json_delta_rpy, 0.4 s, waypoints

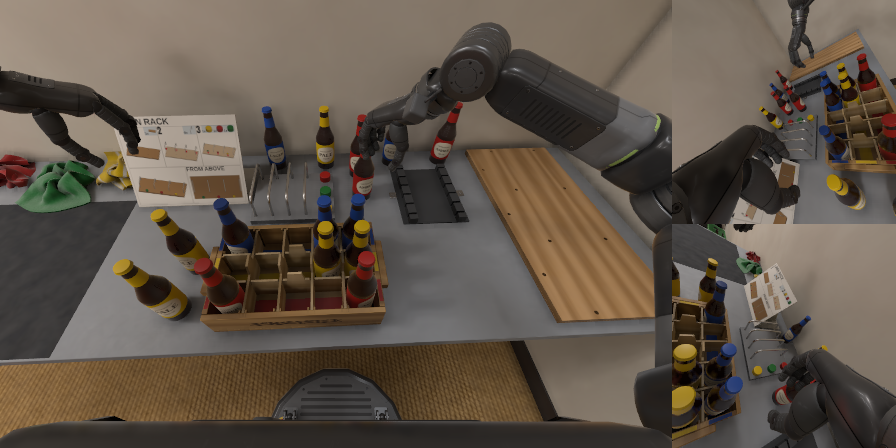R 497 -87 1089, 0 0 -100, 66 75 0, 43, tips 15 18 124, 22 76 126, 4 75 125, -13 76 122, -28 78 109. L 443 381 1144, 5 -7 -100, -57 82 -9, 40, tips 15 -19 125, 21 -74 125, 4 -74 126, -13 -75 122, -28 -76 110. Base. Head 0 52. Camera 73 1 1424, 61 0 -79, 0 -100 0

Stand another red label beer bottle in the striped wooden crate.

{"right": {"position": {"x": 143.2, "y": 6.0, "z": -7.9}, "rotation": {"roll": 0.0, "pitch": -0.3, "yaw": -26.6}, "grip": 0.45, "thumb": {"thumb_x": -0.1, "thumb_y": 0.1, "thumb_z": 0.0}, "index": {"index_x": 0.0, "index_y": -0.1, "index_z": 0.0}, "middle": {"middle_x": 0.0, "middle_y": 1.0, "middle_z": 0.0}, "ring": {"ring_x": 0.0, "ring_y": 1.0, "ring_z": 0.0}, "little": {"little_x": 0.0, "little_y": 0.8, "little_z": 0.0}}, "left": {"position": {"x": 0.2, "y": 0.1, "z": -0.4}, "thumb": {"thumb_x": 0.3, "thumb_y": -0.4, "thumb_z": 0.0}, "middle": {"middle_x": 0.0, "middle_y": 0.1, "middle_z": 0.0}, "ring": {"ring_x": 0.0, "ring_y": -0.1, "ring_z": 0.0}, "little": {"little_x": 0.1, "little_y": 0.6, "little_z": 0.0}}, "head": {"pan": -0.1, "tilt": 0.0}}
